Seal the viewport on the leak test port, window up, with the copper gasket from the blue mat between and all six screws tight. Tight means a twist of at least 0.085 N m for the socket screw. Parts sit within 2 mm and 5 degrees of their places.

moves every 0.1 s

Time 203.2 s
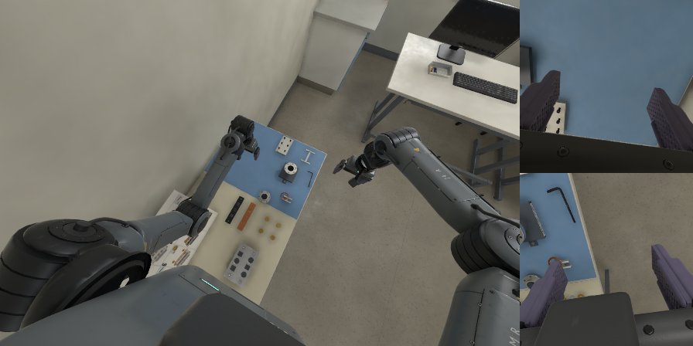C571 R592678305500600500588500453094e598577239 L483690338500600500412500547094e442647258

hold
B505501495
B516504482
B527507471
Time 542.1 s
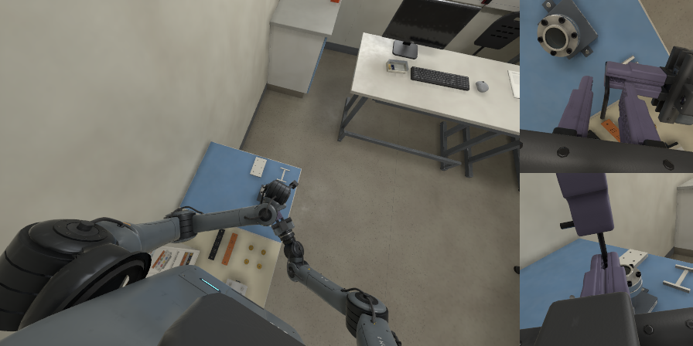C571 R513708283459500591591500541005e570643197 L513695283500600500540500408030e433649257

L484489522500510500500
L477498531500513500500
R501501501496500498500 L472505537500515500500
R504504502489500495500 L471508538500516500500
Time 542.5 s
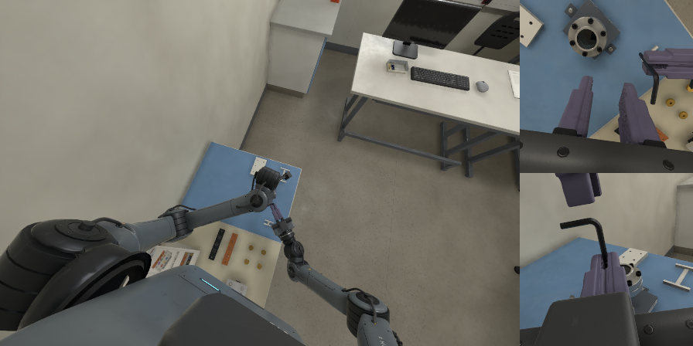C571 R513708283459501591591500541005e572642197 L505693294500600500525500403030e428649256

R506506503485500493500 L472508539500517500500
R506507502483499492500e532478512 L472508540500517500500
R505507502482499492500e529478513 L471509539500516501500
R506506502483500492500e525479512 L472507539501516501500
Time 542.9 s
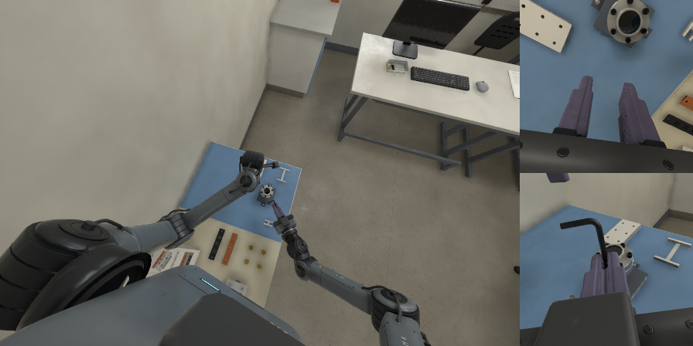C571 R516711284461530587591500541005e586633202 L491698313500600499497499400030e429649253

R506506500483500492500 L474506536501515500500
R506506500483500493500 L476504531501513500500
R506506501483500493500 L482503525500510500500
R506506501483500492500 L486501520500507500500
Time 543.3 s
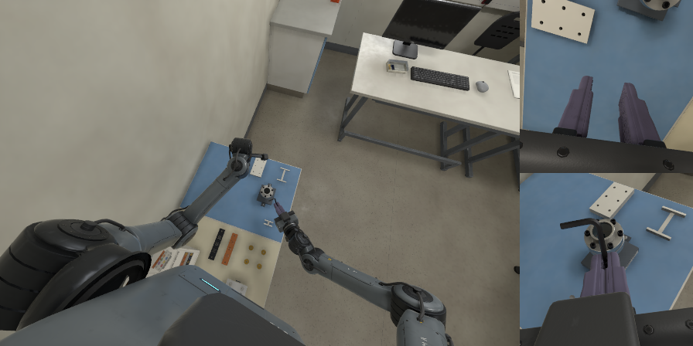C571 R519714284466555576591500541005e594625206 L481700327500600499477499403030e432649254

R506506501483499492500 L491501513501505500500
R506506500482499493500 L496500505
R507505499482500493500e504485519
R507504499483500492500e501487521
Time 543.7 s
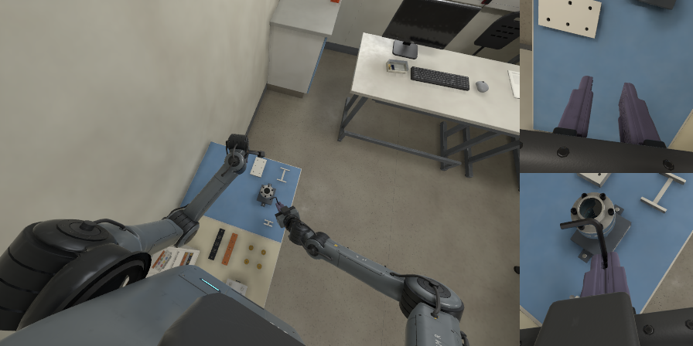C571 R522716284473576559591500541005e597619213 L478700330500600500473500404030e433649255

R507504500483500492500
R506504499482500493500
R506504499482500493500
R507504500482500492500
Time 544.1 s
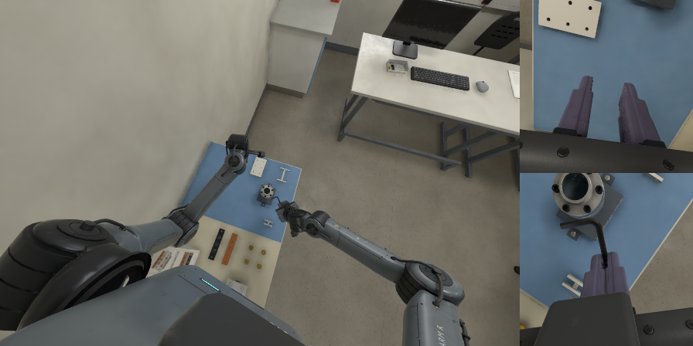C571 R525718284483591537591500541005e594616222 L478699330500600500473500404030e433649255

R507503499482500492500
R507503498482500492500
R507502498482500492500
R506502499483501492500
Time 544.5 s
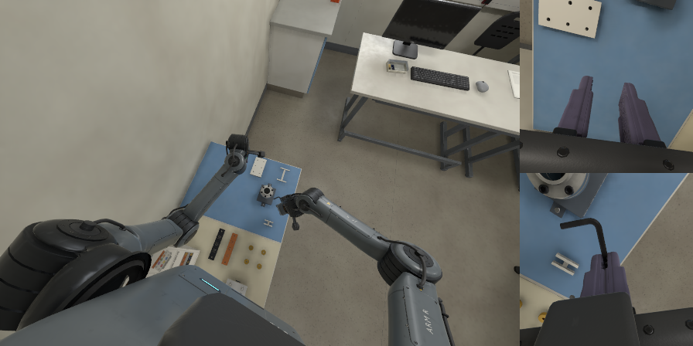C571 R528719283495599512591500542005e584616233 L478700330500600500473500404030e433649255

R504501499486501494500e474496524
hold
R500500499
hold
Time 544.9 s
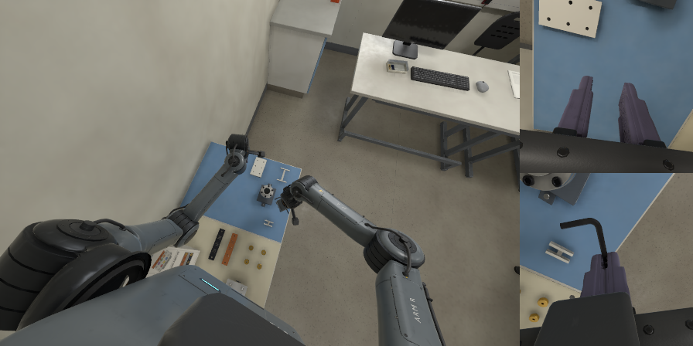C571 R530719283500600500591500541005e578615239 L478699330500600500473500404030e433649255

hold
R500503500 L499502500
R500509500e499509501 L500509500e501509499
R499517500e500517501 L500518500e501518499
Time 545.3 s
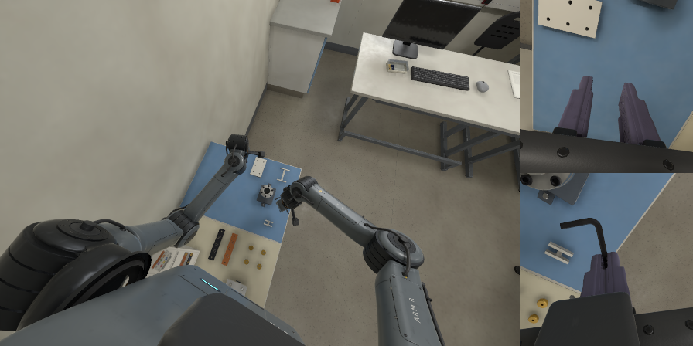C571 R530720283500600500591500541005e578616239 L478701331500600500473500404030e433650254

R500522500e500522500 L500523499e500522500
R500522500e499522500 L500522499e500521500
R500519500e500520500 L500518500e500520500
R500512500e501514501 L500512500e499515501
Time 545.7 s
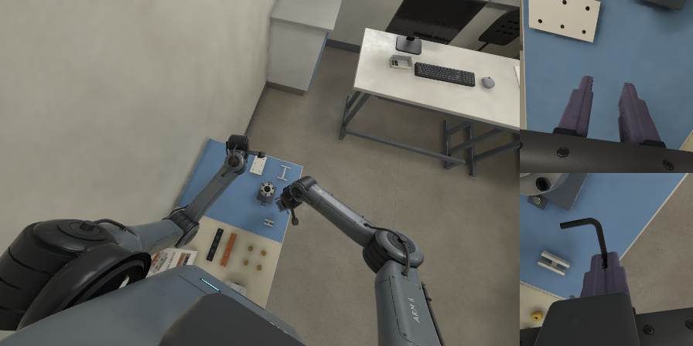C570 R525716283500600500591500541005e573612239 L474696331500600500473500404030e429646255

Le500506501
hold
hold
hold
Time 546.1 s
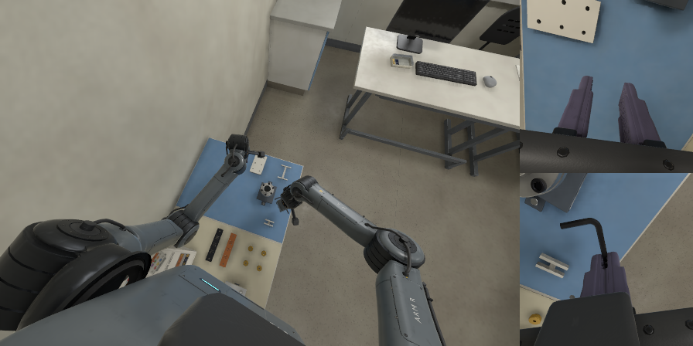C571 R529719281500600500591500542005e578615237 L478700328500600500473500404030e433650251

hold
R504505505500505500500
R508510511500511500500
R511513514500515500500
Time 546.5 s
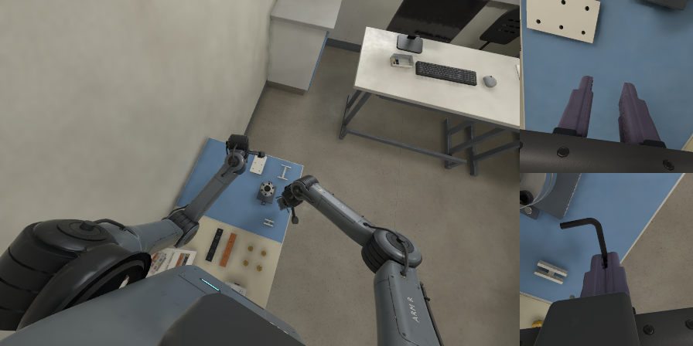C571 R531722283500600500594500534005e577616237 L478700328500600500473500404030e433650251

R513514516500517500500
R513515517500518500500
R513514517500518500500
R512516516500518500500
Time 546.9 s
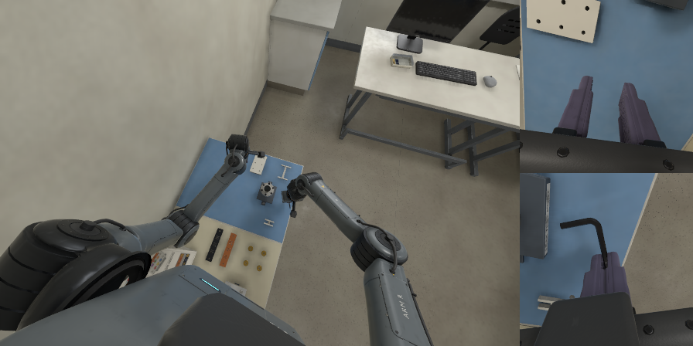C571 R537728290500600499600500508005e571619238 L478700328500600500473500404030e433649251

R512518514501517500500
R508520510501516500500
R505522507500514500500 L500500500
R502519504500508499500
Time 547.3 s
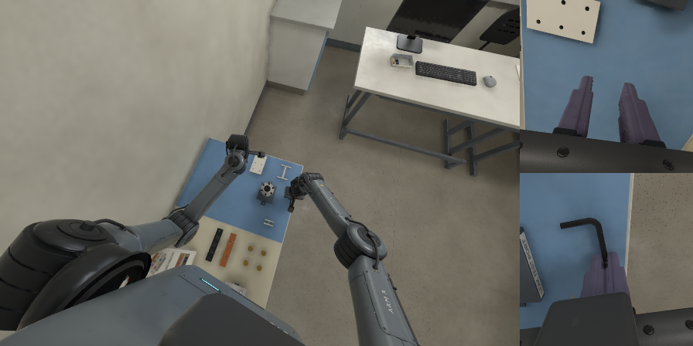C571 R541737295500600499599500483005e560622240 L478700328500600500473500404030e433650252

R500514501501502499514
R501508500501500500513
hold
R500500500
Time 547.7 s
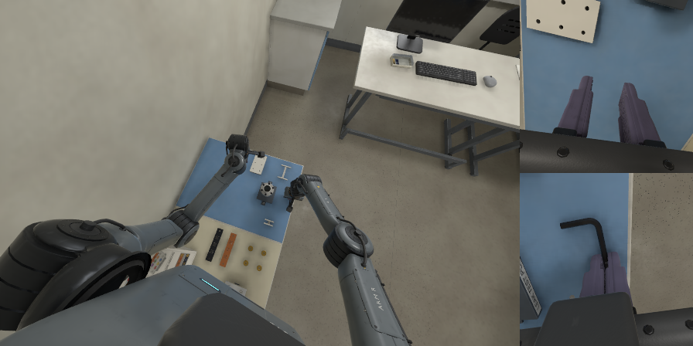C571 R541741295500600500598500481013e555623240 L478700328500600500473500404030e433649252

hold
hold
R500499500
R500492500
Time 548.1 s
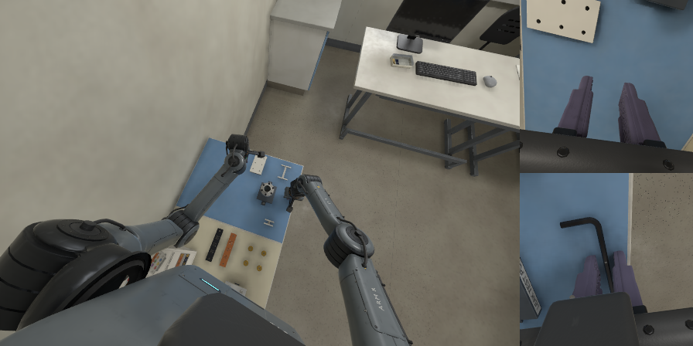C571 R541741295500600500598500481018e556623240 L478700328500600500473500404030e433649251

R500484500
R501477501
R500471501e525489500
R500465500e527487500
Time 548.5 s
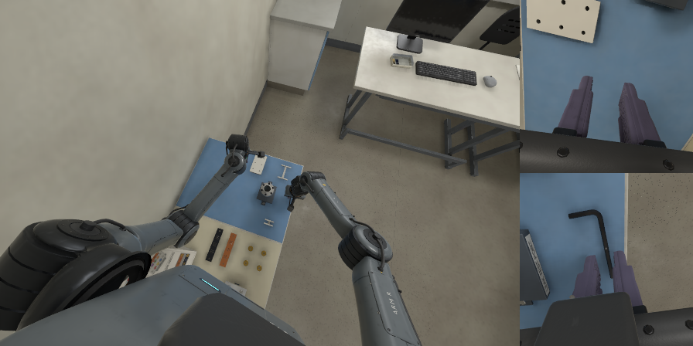C571 R541731295500600500598500481018e566620239 L478700328500600500473500404030e433649251

R501461500
R501463500
R500467500
R499474500499500500500
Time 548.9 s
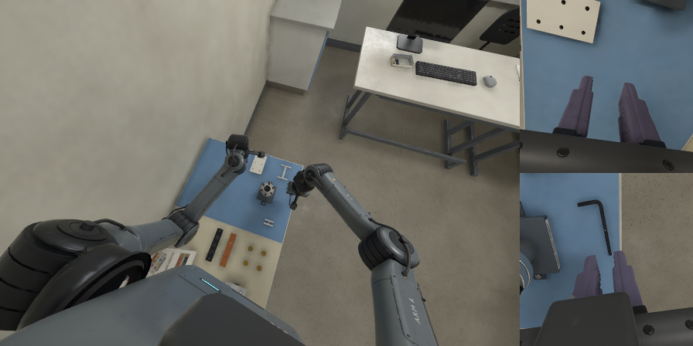C571 R541715295500600501598500481018e576615238 L478700328500600500473500404030e433649251

R499481500
R500490500
hold
hold
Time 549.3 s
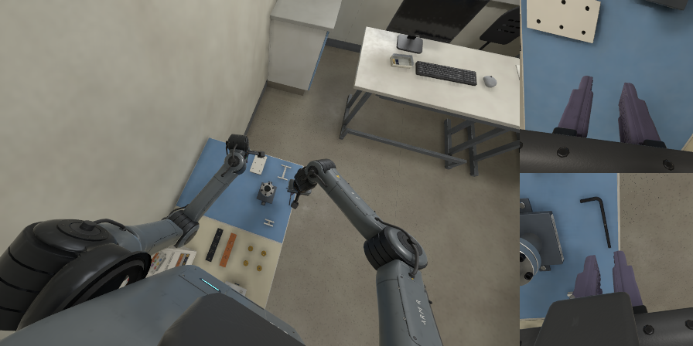C571 R541710295500600500598500481018e578614238 L478700328500600500473500404030e433649251

R499500500
hold
hold
hold
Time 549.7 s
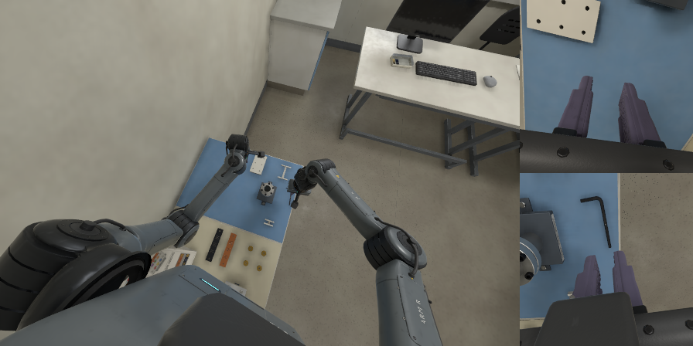C571 R541710295500600500598500481018e578613238 L478700328500600500473500404030e433649252

hold
hold
hold
hold
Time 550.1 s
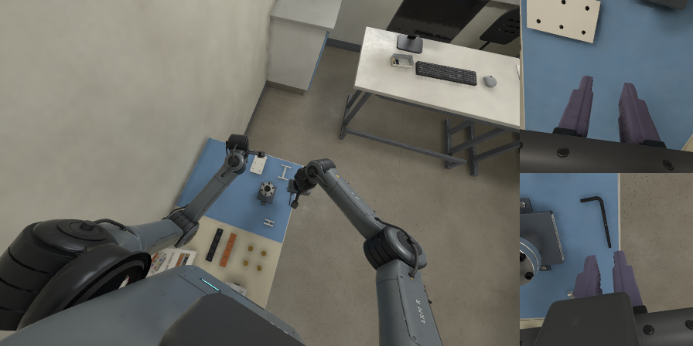C571 R541710295500600500598500481018e578613238 L478700328500600500473500404030e433649252

done
